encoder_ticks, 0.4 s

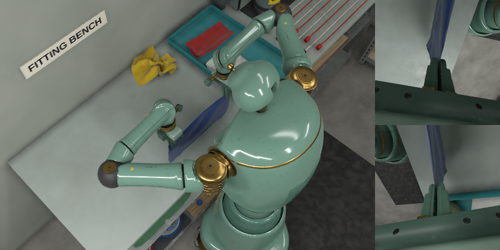R joints 109 44 -104 132 128 -96 25, 363 -156 936, -17 0 -99, 99 0 -17, 3. L joints 98 48 -91 133 130 -109 30, 364 171 938, -16 1 -99, -99 1 16, 3. Torso joints 288. Base. Camera -160 648 2330, 34 -36 -87, -72 -69 1
3288,2550,865,3554,3499,950,2338,3,3162,2594,1007,3563,3529,806,2387,3,288,0,0,2048

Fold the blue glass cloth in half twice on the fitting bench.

3294,2556,858,3600,3516,958,2368,5,3165,2601,999,3604,3550,819,2412,5,288,0,0,2048
